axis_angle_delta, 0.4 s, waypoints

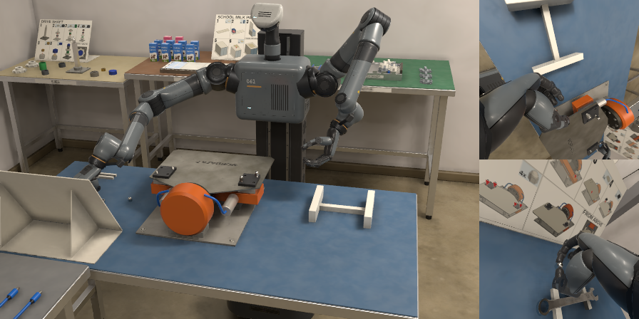R 696 -524 33, 9 -7 -99, 86 -49 11, 1, tips 17 33 107, 25 57 109, 6 44 63, -13 42 57. L 416 209 172, 49 -86 -14, -15 -24 96, 34, tips 17 -22 124, 26 -72 125, 6 -72 124, -15 -72 121. Base. Camera 2228 515 990, -87 -27 -41, -28 96 -3

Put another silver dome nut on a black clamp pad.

right position: -2.1 3.9 3.3; rotation: -0.23 -0.18 0.96 25.3; gripper: 0.0; thumb: 0.0 0.5 -0.2; index: -0.1 -0.6 -0.3; middle: 0.0 0.0 0.0; ring: 0.0 -0.1 0.0
left position: 0.0 0.0 0.0; gripper: 3.3; thumb: 0.0 -0.1 -0.1; index: 0.0 0.0 0.0; middle: 0.0 0.0 0.0; ring: 0.0 0.0 0.0
base: 0.0 0.0 0.0
